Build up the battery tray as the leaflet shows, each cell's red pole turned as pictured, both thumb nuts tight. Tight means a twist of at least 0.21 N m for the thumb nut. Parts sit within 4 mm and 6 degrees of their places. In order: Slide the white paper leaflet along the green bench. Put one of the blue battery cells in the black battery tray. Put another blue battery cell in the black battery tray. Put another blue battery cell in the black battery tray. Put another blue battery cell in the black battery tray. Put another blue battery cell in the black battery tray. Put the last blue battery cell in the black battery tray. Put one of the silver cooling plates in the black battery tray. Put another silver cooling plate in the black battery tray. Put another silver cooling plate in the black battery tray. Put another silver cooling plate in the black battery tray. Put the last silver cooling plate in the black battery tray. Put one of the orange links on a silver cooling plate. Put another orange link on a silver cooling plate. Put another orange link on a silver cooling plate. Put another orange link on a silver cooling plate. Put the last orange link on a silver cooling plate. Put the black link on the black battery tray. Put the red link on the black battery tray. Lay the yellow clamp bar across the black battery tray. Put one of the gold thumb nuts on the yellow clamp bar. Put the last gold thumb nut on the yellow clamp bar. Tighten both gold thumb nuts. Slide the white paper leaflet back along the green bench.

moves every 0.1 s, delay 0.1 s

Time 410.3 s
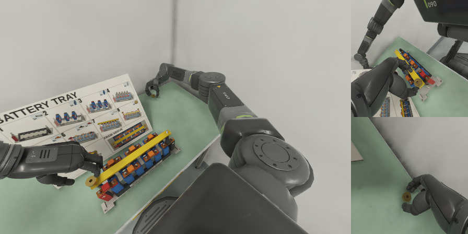C548 R474630413499600495407500537039t515520624i524574626m506574625r490540566l479539560e545562349 L449583271496600501411497454047t515484624i524423625m507422625r490460566l479461559e383539201 E458545

Rt500504500i500494500m500495500
Rt500504500i500494500m500495500
Rt500504500i500494500m500495500
Rt500505500i500494500m500495500
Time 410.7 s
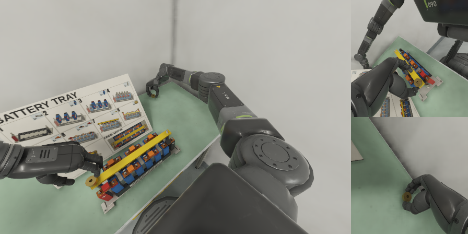C548 R474630413499600495407500537029t515524625i524567626m506568625r490540566l479539560e545563349 L449583271496600501411497454047t515484624i524423625m507422625r490460566l479461559e383539201 E458545

Rt500499500i500499500m500495500
Rt500499500m500495500
Rt501508498i499494498m500497498
Rt502522494i498488496m499493496r500500498l500500498
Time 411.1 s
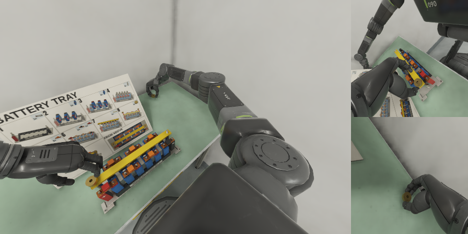C548 R474630413499600496407500537026t515523625i524565626m506563626r490540566l479539560e545563349 L449583271496600501411497454047t515484624i524423625m507422625r490460566l479461559e383539202 E458545

Rt503529491i498486496m499491495r500500497l501500497
Rt502527492
Rt503526492i498486496m500490496r500500497l501501497
R500496499t503526491i498485495r500500497
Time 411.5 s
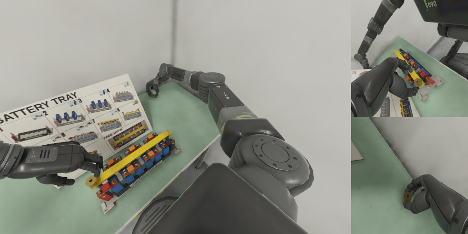C548 R474630413499600495407500537021t515527624i524564626m506563625r490540564l479539557e545563349 L449583271496600501411497454047t515484624i524423625m507422625r490460566l479461559e383539201 E458545

R501493498i498484495m500489496l500500498
R502485492500498500500t503527491r500500497l500500498
R505477483500495500500m499488495l500500498
R510473469500490501500t504527490i496484494r500501497l500501498e536483500
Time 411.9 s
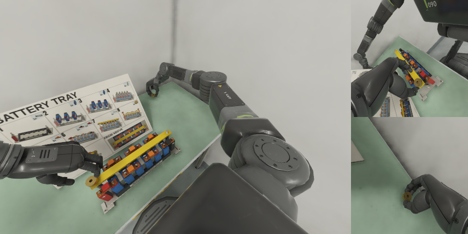C548 R474628411499600495407501536021t514527624i525563626m506563625r490540561l479540554e547561349 L449583271496600501411497454047t515484624i524423625m507422625r490460566l479461559e383539201 E458545

R514476456500485500500t506529489i496483494m499487494l500501498e543484497
R516479448500482500500t506532487i496482493m500485493r500501498e544488494
R515482447500481500500t506533487i496481493e539492492
R515482447499481500500r499501499l500501499
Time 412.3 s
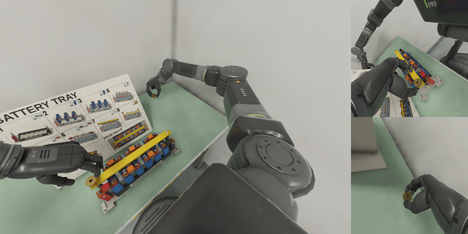C548 R480618396499600496402500518020t514528624i525563626m505563625r490541558l478541552e564555348 L449583271496600501411497454047t515484624i524423625m507422625r490460566l479461559e383539202 E458545

R515482446499481500500i496480492
R516480446499481500500
R516479447499481500500r500502499
R517480447499481500500
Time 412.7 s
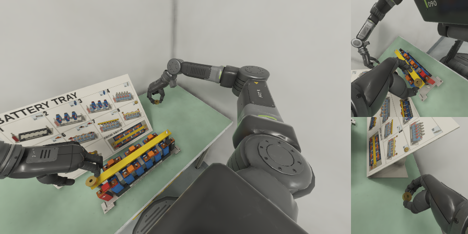C548 R487611374500600496400500491021t514527624i523563626m506562625r490541557l478542551e578553344 L449583272496600501411497454047t515484624i524423625m507422625r490460566l479461559e383539202 E458545

R517481446499481500500
R516481446499481499500e520494490
R514480445499481499500e515493492
R513480446499481500500e514495492 L500499498
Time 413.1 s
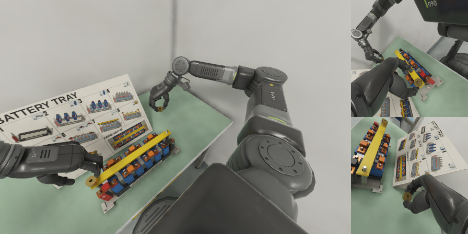C548 R495604352502600496407500464021t514527624i523563626m506562625r490543556l478542551e587551340 L449583272496600501411497454047t515484624i524423625m507422625r490460566l479461559e383539202 E458545

R514481446499481500500
R514483450499483500500
R513488455499484500500
R510498467499488500500
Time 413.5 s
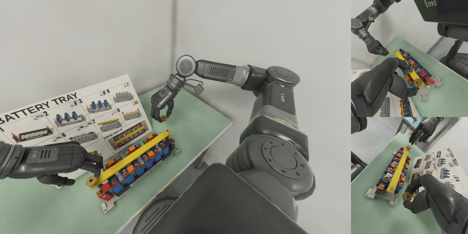C548 R501597331502600497419500441021t514527624i523563626m506562625r490543556l478542551e593550336 L449583272496600501411497454047t515484624i524423625m507422625r490460566l479461559e383539202 E458545

R507507480499492499500
R504508490
R501504497500499500500
R500501499
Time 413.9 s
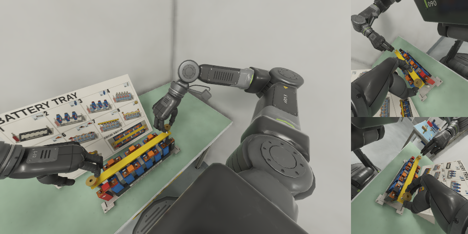C548 R505598322503600497427500432021t514527624i523563626m506562625r490543556l478542551e594550335 L449583272496600501411497454047t515484624i524423625m507422625r490460566l479461559e383539202 E458545

hold
hold
hold
R499500500499500500500
R499501500498500500500
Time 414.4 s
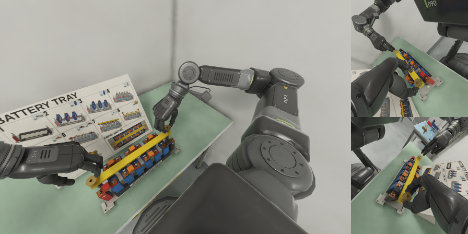C548 R505599322503600497427500432021t514527624i523563626m506562625r490543556l478542551e595550335 L449583272496600501411497454047t515484624i524423625m507422625r490460566l479461559e383539202 E458545

R499502499
hold
R500500500
R500501500
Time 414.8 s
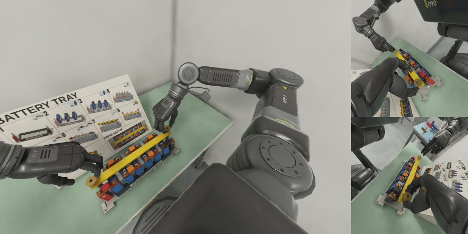C548 R505600322503600495427499432021t514527624i523563626m506562625r490543556l478542551e594551335 L449583272496600501411497454047t515484624i524423625m507422625r490460566l479461559e383539202 E458545

R500502500
R499503499
R499503500
R500503499
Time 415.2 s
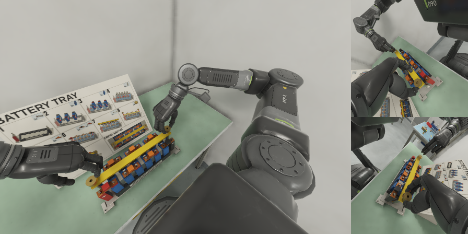C548 R504601322503600495427499432021t514527624i523563626m506562625r490543556l478542551e594551335 L449583272496600501411497454047t515484624i524423625m507422625r490460566l479461559e383539202 E458545

R500502499
R500501500
R500500500t506534486m499486494
hold
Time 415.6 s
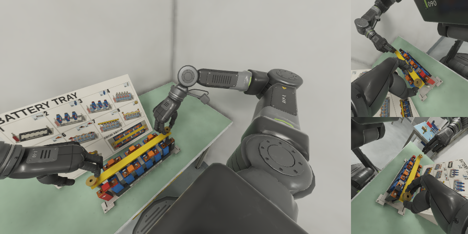C548 R504602322503600495427499432021t514527624i523564626m506562625r490543556l478542551e594551335 L449583272496600501411497454047t515484624i524423625m507422625r490460566l479461559e383539202 E458545

hold
hold
hold
hold
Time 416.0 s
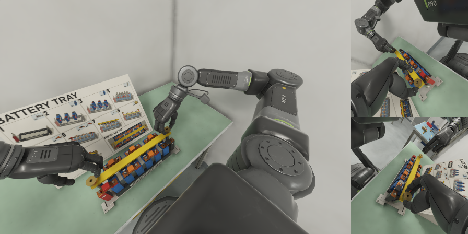C548 R505602322503600495427499432020t516528624i523564626m505562625r490543556l478542551e594551335 L449583272496600501411497454047t515484624i524423625m507422625r490460566l479461559e383539202 E458545

R500499500
Rt504533487
hold
hold
hold
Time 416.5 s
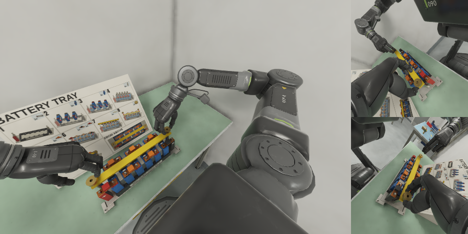C548 R505602322503600495427499432020t516528624i523564626m505562625r490543556l478542551e594551335 L449583272496600501411497454047t515484624i524423625m507422625r490460566l479461559e383539202 E458545

Re500493501
Rt503532487i497478491
Re500491500 Le500500501
Re500491500
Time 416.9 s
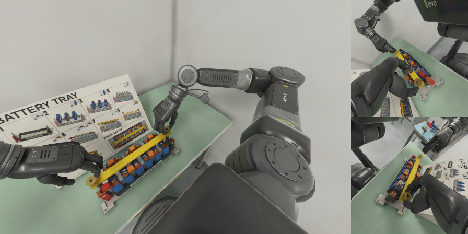C548 R505602322503600495427499432020t516528624i523564626m505562625r490543556l478542551e595549335 L449583272496600501411497454047t515484624i524423625m507422625r490460566l479461559e383539202 E458545

Re499490500 Le499499500
Re499491500
Re499491500 Le499498500
Re499490499
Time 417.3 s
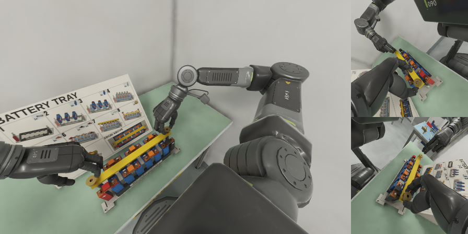C548 R504602322503600495427499432020t515528624i523564626m505562625r490543556l478542551e594546335 L449583272496600501411497454047t515484624i524423625m507422625r490460566l479461559e383539202 E458545

Rt502532487e498490499
Re498487499
Re498487499
hold
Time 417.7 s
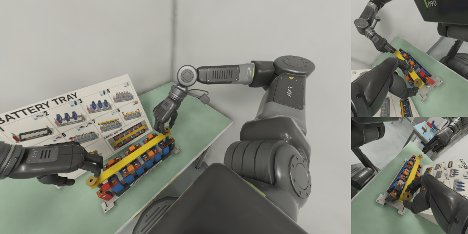C548 R505602322503600495427499432020t514528624i523564626m505562625r490543556l478542551e594541335 L449583272496600501411497454047t515484624i524423625m507422625r490460566l479461559e383538202 E458545

Re498495500
hold
hold
hold
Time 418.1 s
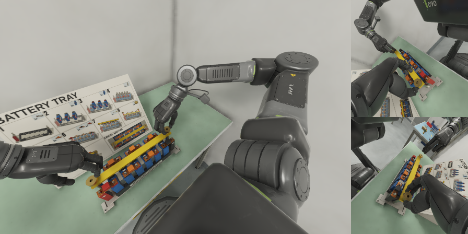C548 R505602322503600495427499432020t514528624i523564626m505563625r490543556l478542551e594538335 L449583272496600501411497454047t515484624i524423625m507422625r490460566l479461559e383538202 E458545

hold
R500500499501503500500t503529489i498481493m501488495 L499511500
R500501499501506500500t502524492i498483494m501490496 L498522500
R500501499501511500500t502520494i498485495m501492497 L498525500
R500500499501513500500t503517495i497486495m500493497e512513494 L499522500t500497500i500503500m500503500
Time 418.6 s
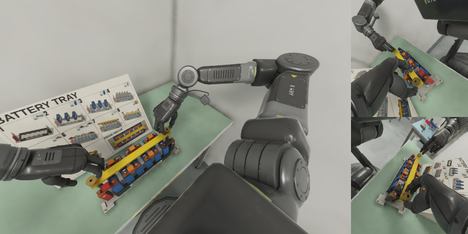C548 R504602322503600496424499435020t513528624i525564626m506563626r490543556l478542551e595539334 L448588272496600501411497454047t515484624i524423625m507422625r490460566l479461559e383541202 E458545

R500499499501510500500t504515496i497487496m500493497 L500514499t500495500i500505500m500505500
R500499500t504515496i497488496 L500506499t500495500i500505500m500505500
R500499500t504514497m500494498 Lt500495500i500506500m500505500
Rt504513497i498489496 Lt500496500i500506500m500505500
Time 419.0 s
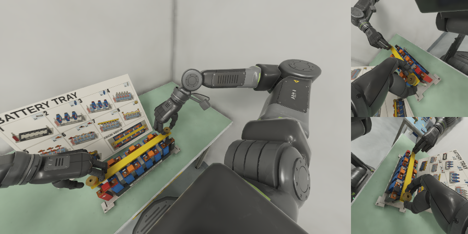C548 R504603322502600496416500445021t513527624i524564626m507564626r490543556l478542551e598542333 L448594272496600501411497454038t515480624i524427625m507427625r490460566l479461559e382544202 E458545

Rm500495498 Lt500496500i500506500m500505500
Rt503513497i498489497 Lt500496500i500506500m500505500
Rt503512497 Lt500496500i500503500m500505500
Lt500495500i499500500m500505500
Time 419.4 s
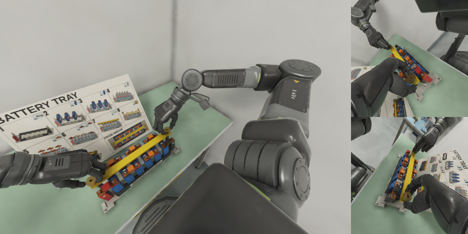C548 R504603322502600496416500445022t514527624i524564626m507564625r490543556l478542551e598542332 L448594272496600501411497454028t515476625i524433626m507433625r490460566l479461559e382544202 E458545

Rt504512497 L500499499501503500500t500499500i499503500m500501500
R500499500500502500500i498489496 L499500499500520501500t500495499i499505499m499502499r500500499
R500499500500505500500t504511497 L500500500500538501500t500491498i499508498m499505498r500500497l500500498
R501499500500507500500 L500500500500547500500t500489497i499510497m499507497l501500497e507510540
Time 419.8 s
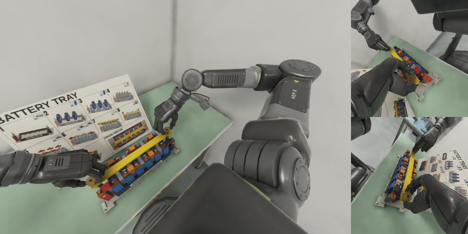C548 R504603322502600496416500446022t514527624i524564626m507564625r490543556l478542551e598543333 L448594272496600502407497465025t516474625i524433626m507434626r490460566l479461559e383545205 E458545

R501499499500507500500 L500500499500549499500r500500497
R501499499500507500500 L500500499500549500500t500489497i499510498m500506498r500500497l501499497e512504542
R501499499500507499500e504506498 L500499499500550500500r500500497
R501499499500507499500 L500499499500549500500i499509498r500500497l500500498
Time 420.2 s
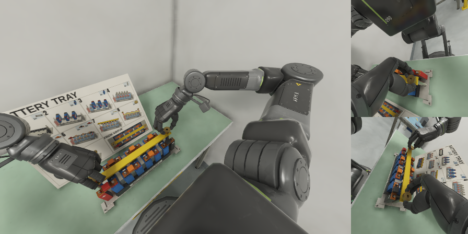C548 R504602321501600496411499455022t515527624i524564626m507564625r490543556l478542551e600544331 L446594272499600504406497533023t516473624i524435626m506436625r490460562l479461556e386549221 E458545

R500499499500507500500t502508498i498492498m500496499 L499499499500548500500t500491498i499506498m500504498l500500499e519499538
R500498498500508500500t501503500i499497500m500499500e504506497 L499499499500549501500t500497499i500502499m500501499r500500501e521492535
R501499498500504500500t500499500i500501500m500501500 L500499499500543501500t500501500i500499500m500499500l500500501e519489530
R501500498500485499500t500499500i500501500m500502500 L500500499500510500500i500498500m500499500
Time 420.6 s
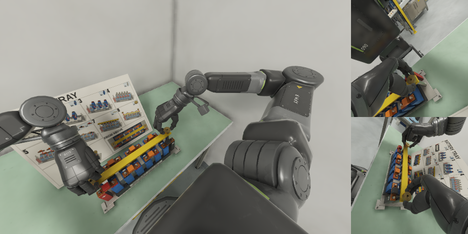C548 R503603321501600495406499465023t515526624i524564626m507564626r490543556l478542551e601547330 L444594274502600504450497587023t515473624i525435626m506435625r491460560l479460554e394548237 E458545

R500499499501463499500t500498500i500502500m500502500 L499499499500475500500t500502500i499498500m500498500e490498484
R499499498501452500500t500497500m500501500 L498499499500457500500t500502500i499498500m500497500
R499499498500450500500t500494500i500506499m500506499r500499501l500499501 L499499499500453500500t500506500i500494500m500494500r500500501l501500501
R500499499500451500500t500490500i499512499m500512499r500500503l500500503 L501499498500453500500t500510500i500489500m500489500r500500502l500500502e482499462
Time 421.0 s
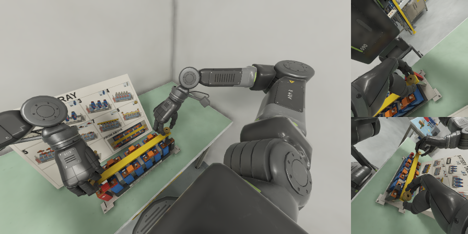C548 R505603322503600497429500430028t515524624i525568626m507567626r490543556l478542551e594543335 L444594273500600504436497577028t516475624i524432626m506432625r491460562l479460555e392547233 E458545

R500498499500451500500t500493500i499510499m500510499r500499504l500499504 L501499498500453500500t500507500i500491499m500491500
R500499499500451500500i499505500m500505500r500497504l501497504e454487518 L500499499501453500500r500500502l500500502e486494458
R499499499500451500500t501506500i500496500m500496500r500498507l501498506 L500499499501453500500t499494500i500507500m501504500r499500503l500501503
R499499498500450500500t501507500r500499506 L500498499501452500500t499493500i500505500
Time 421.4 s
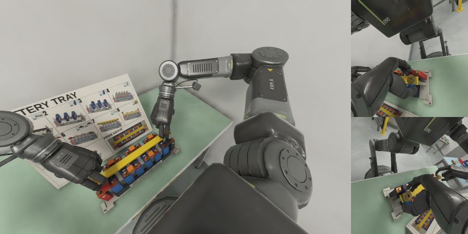C548 R505603324504600500491500400047t514516624i524578625m507578625r490541560l478540555e576538343 L446594272497600503402497521046t516483624i524423625m506422625r491460564l479460557e385546218 E458545

R500500498500451499500i500495500m500495500e457492509 L501499498501453499500i500505500m500505500e494489461
R500500499501450499500t500504500i500495500m500495500 L501499498501452499500t500496500i500506500m500505500
R501499500501454500500t500504500i500495500m500496500e465492503 L501498498501455499500t500496500m500505500e501476473
R501499499500471500500i500495500m500495500 L502498499501472499500t500496500i500506500m500505500
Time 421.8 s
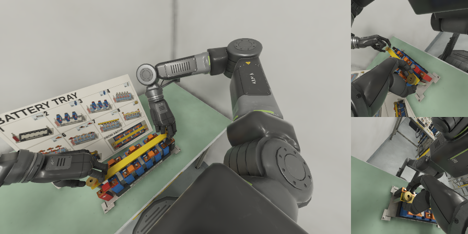C548 R504603326504600503559500420034t515523624i524572625m507572625r490540566l479539559e559535348 L448595272495600501411496454033t515477624i524429626m506428625r490460566l478461560e383541202 E458545

Rt500504500i500495500m500495500 L502498499t500496500i500506500m500505500
R500499500500498500500t500504500i500495500 Lt500499500i500506500m500505500
Rt499500500i500495500m500495500 L500499500500500500500t501501500i499502500m500503500
Rt500502499i500499499m500499499 Lt501495499i499503499m500501499r500499499l501500499
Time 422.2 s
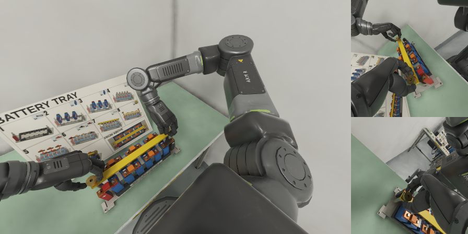C548 R504603326503600503578500438025t515526625i524567626m507567625r490540566l479539559e553533348 L449594272496600500425498433025t514475625i525436626m506434626r490460566l478461560e383537199 E458545

Rt500506498i499497498m500497498r500500499l500500499 Lt501489497i499504498m500502498r500499498l501499498
Rt501512497i499495498m499495498r500500497l500500497 Lt501486497i499506498m500504498r500500497l501500497
Rl501500497 Lr500500497l501500497
Rr500500497 L500500499i499507498m500505498r500500497l501500497
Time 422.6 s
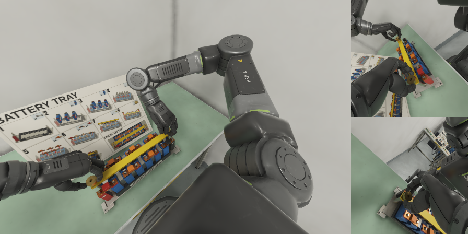C548 R504603326503600503578500438023t515528624i524566625m506566625r490540564l478539558e553533348 L449594272496600500426497433023t515473624i524436626m506434625r490460564l479461558e383537198 E458545

Ri499494499r500500497l501501498 Lr500500497
Rl500500498 Lt500489497r500500497l500500498
Rr500500497l500500498
Rr500500497l500500498 Lr500499497l500500498
R500499499500510500500 L500499499500509501500e499508504
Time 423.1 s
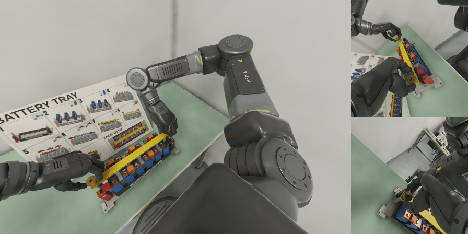C548 R504603326503600503578500438023t515528624i524566625m506566625r490540560l479540555e553533348 L449594272496600500426498433023t515473624i524436626m507434625r490460560l479461554e383537198 E458545

R501500499500528500500r500501497l500501498 L500500499500526501500r500499498l500499498
R501500499500542500500e531506497 L500500500500540500500
R500499499500548500500 L500499500500546500500
R500499499500549500500r500501499l500501499e540507492 L500499499500547500500r500499499l500499499
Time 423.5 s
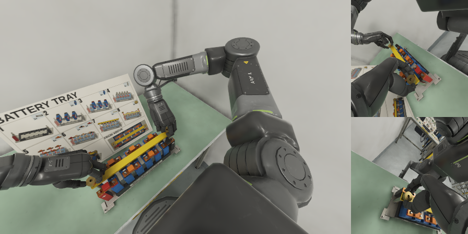C548 R505603326504600502552500415023t515528624i524565625m506566625r490541557l479541552e560535348 L448594271496600502408497460023t515472624i524435626m507434625r490459558l478460552e383542203 E458545

R500499499500549500500 L500500499500547500500
R500499499500549501500 L500499499500547500500
R500499500501548501500r499501499e546511482 L500499499500547500500r500499499l500499499
R500499500501549500500 L500500499500547500500
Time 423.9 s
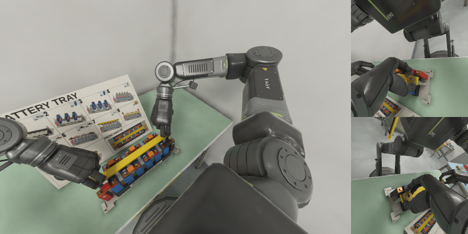C548 R505603324505600499484500401023t515528624i524566625m506566625r490542556l478542551e578539343 L445595272498600504403497526023t515473624i524436626m507434625r490458557l478459551e386547219 E458545

R500499499500549500500 L500500499499547500500e518495540
R500499500500548500500t501505499i499497499m500497499 L500500499500546501500t500494499i499504499m500503500e520489537
R500499500500549500500t500501500i500499500m500499500 L500499500500547501500t500499500i500501500m500501500
R499499499500532501500t500499500i500501500m500501500r501500500 L500499499500530501500t500501500i500499500m500499500e515486522
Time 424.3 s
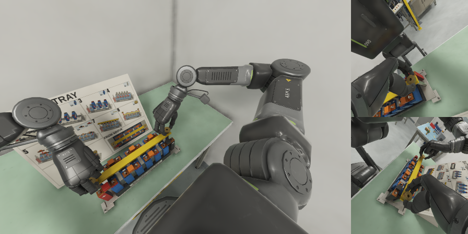C548 R505603322503600497424500435023t515528624i524566625m506566625r490542556l478542551e595544334 L444594273501600504441497580023t515473624i524436625m507434625r490458556l478458551e393546235 E458545

R499499499500494501500t499498500i500501500m500502500 L500500499500494501500t500501500i500498500m500498500e500484498
R499499499501464499500t500498500i500502500m500502500 L499500499500466500500t499501500i500497500m500497500
R498499499500452499500t500497500i500502500m500503500e465480523 L498500499500455500500t499502500i500497500m500496500
R498500499500450500500t500492500i500508500m500508500r499499502l500499501 L498500499500453500500t500507500i500491500m500492500r500500503l500501501
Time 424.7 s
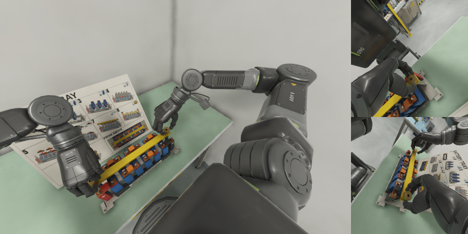C548 R504603322503600497422500438027t515526624i524569626m506568625r491542556l478542551e595545334 L444594273501600504443497582028t515475624i524433626m507432625r490458556l478458551e393542235 E458545

R500499499500450500500t500491500i500509500m500509500r499498506l500499503 L499499499500453500500t500508500i499490500m500492500r500501504l501502505
R501499498500451500500i500506500l500499503e455487519 L500499499500453499500m500494500r500502507l500502504
R500499498500452500500l501499506 L500499499501454500500l501502506
R500499499500451500500t500506500i500494500m501495500r500500505l501498506e454489513 L500499499501454500500t500493500i500506500m500505500r500501506l501501505e490493459
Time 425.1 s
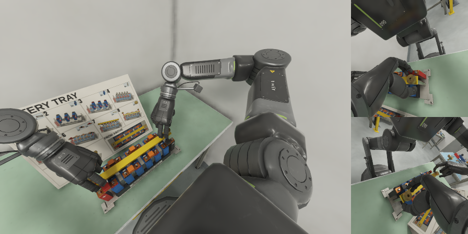C548 R505603324504600499482500402044t515518624i524577626m506577626r490540561l478541554e579538343 L445595272498600503404497529044t515483624i524423626m507424625r490459560l478460554e386543220 E458545

R499499499500451500500t500506500 L500498498501454500500t500493500i500506500m500505500
R500499499501451500500i500494500m500495500e458491507 L500499498500453500500i500506500m500505500e496483463
R500499499501453500500t500504500i500494500m500494500 L501499498500454500500t500495500i500507500m500505500
R500499500501461499500t500503500i500494500m500494500 L501499499501462499500t500496500i500507500m500505500e503475479
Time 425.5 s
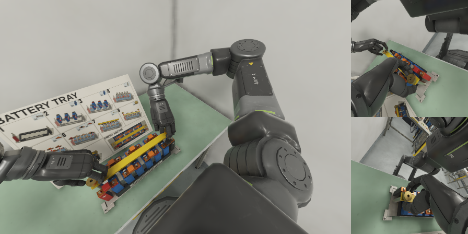C548 R505603326503600502551500414034t515522624i524571626m506572626r490540565l479539560e561535347 L448595272495600501407496463034t515477624i524428626m507428625r490460566l479461559e384538205 E458545

R500499499500478499500t500503500i499493500m500494500 L501498499501479499500t500496500i500507500m500505500
Rt500504500i499498499m500494499 Lt500496500i500502499m500505500
Rm500500499 Lt500500499m500505500
Rt500499500i500497499m500499499 Lt501496499i499505499m500501500
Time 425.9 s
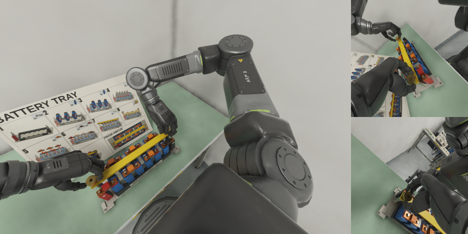C548 R504602326503600503578500438026t515526624i524566626m506566626r490540566l479539560e553533348 L449594272496600500426497433025t515474625i524434626m507434625r490460566l479461559e384531199 E458545

Rt500503499i500494499m500497499l500501499 Lt501491498i499507499m500502499r500500498l500500498
R501499500500502500500t501507498i499492498m500494498r500500497l500501498 L500499499500501500500t501490498r500500497
R501499500500516500500t501511497i499491498m500493498l501500497e511499499 L500500499500515500500t501491498m499503498l501500497e498516505
R500499500501535500500r500500497l501501497 L500500499500533501500r500500497
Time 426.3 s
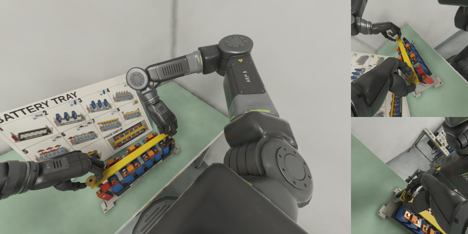C548 R504602326503600503578500437024t515527624i524566625m506566625r490540565l478539559e553533348 L449594272496600500426497433024t515473624i524434626m507434626r490460565l479461558e384531199 E458545

R500499500501546500500i499493499r500500497 L500499499500544500500i499507498r500500497l501499497
R500499500500549501500l501500498e540505493 L500499499500547500500t500491498i499508498m500504499
R500499500500548501500r500500497l500500498 L500499499500547500500t500490498i499509498r500500497l500500498
R500499500500549501500t502509498l500500498 L500499499500547500500r500500497l500500498e509507540
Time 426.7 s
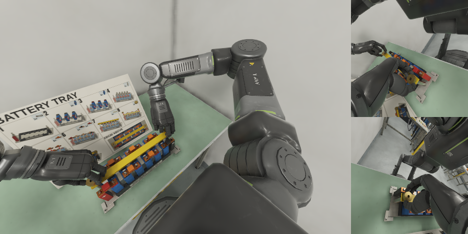C548 R505603325505600502531500405023t514528624i524565626m507566625r490540561l479540556e566535346 L447594271496600502402497483023t516472624i524434626m506434625r491460561l480460555e384541208 E458545

R500499500500550501500r500501497l500500498 L500499499500547500500m500505498l500500498
R500499500500549500500 L501499499500546500500t500490497r499499498l500499498
R500499500500549500500r500501498l500501498 L500499499500547500500r499499498e517502541
R500499500501549500500t501508498l500500499 L500499499500546500500t500490498i499506498m500503499e519492538
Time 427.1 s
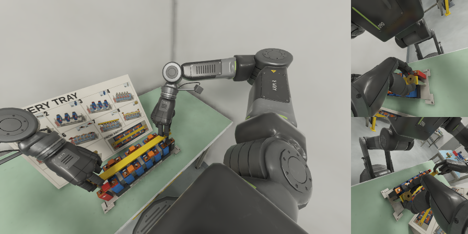C548 R505603323505600498462500408023t515528624i524565626m507566625r490541558l479540553e584539341 L445595272499600504413497548023t515473624i524435626m506435625r490460558l479460552e388545225 E458545

R500499500501549501500t500503499i499497499m500498499 L500499499500546501500t500496499i499502499m500501499r501500500
R500499500500546501500t500499500i500501500m500501500r500500501l500499501 L499499499500543501500t500500501i500499500m500499500r501501501l500501501e519494530
R499499500500518501500t500499500i500501500 L499499499500516500500t500501500i500499500m500499500
R499499500501480500500t500498500i500501500m500502500 L499499499500480500500t500501500i500498500m500498500
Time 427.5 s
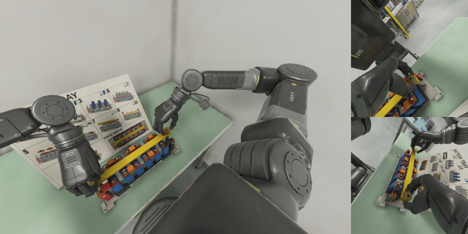C548 R504603321503600495412500453025t515527624i525567626m507567625r490541557l478540552e599546331 L444594274502600504461497592024t515474625i524435626m506434625r491460558l479460552e396542239 E458545

R498500499501458500500t500497500i500501500m500502500 L498500499500459500500t500502499i500498500m500497500e484499473
R498499499500451500500t500495500i500504499m500504499 L497500499500453500500t500504499i500495500m500495500
R499499499500452500500t500490501i499511499m500509500r500500502l501500502e461481521 L499499499500453500500t500509500i500489500m500490501r500500502l500500502
R500499498500452500500t500493500i499509499 L501499499500453500500m500490500r499499505l500500505
